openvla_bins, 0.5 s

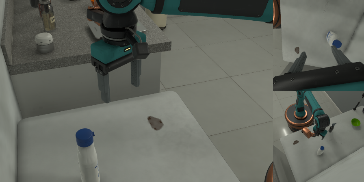R -34 -6 670, 0 81 59, -72 41 -56, 76. Camera 1459, 0 -81 -59

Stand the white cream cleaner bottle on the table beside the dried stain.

72 165 131 127 177 163 167
